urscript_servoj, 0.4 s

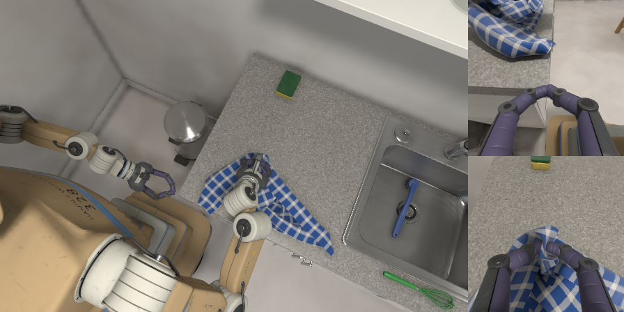R joints -6 30 6 118 -49 -57 152, 423 -358 1006, 68 1 -73, 2 -100 0, 1, tips 0 -11 144, 0 6 143. L joints 32 12 -88 91 -17 -21 125, 230 -133 937, 8 -81 -58, -100 -9 0, 0, tips 0 5 144, 0 -2 143. Torso joints 679. Camera 142 -389 1956, 27 12 -96, 43 -90 1
servoj([-0.1082, 0.5169, 0.1130, 2.0664, -0.8499, -0.9883, 2.6479]) # right
rq_move(254) # right
set_thumb([0.000, -0.011, 0.144]) # right
set_index([0.000, 0.006, 0.143]) # right
servoj([0.5628, 0.2159, -1.5344, 1.5849, -0.2956, -0.3614, 2.1762]) # left
rq_move(255) # left
set_thumb([0.000, 0.005, 0.144]) # left
set_index([0.000, -0.002, 0.143]) # left
set_torso([0.679])

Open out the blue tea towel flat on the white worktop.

servoj([-0.0408, 0.4947, 0.0751, 1.9950, -0.8301, -1.0112, 2.6191]) # right
rq_move(255) # right
set_thumb([0.000, 0.006, 0.135]) # right
set_index([0.000, -0.015, 0.131]) # right
servoj([0.5623, 0.2158, -1.5349, 1.5856, -0.2952, -0.3622, 2.1756]) # left
set_thumb([0.000, -0.021, 0.127]) # left
set_index([0.000, 0.032, 0.118]) # left
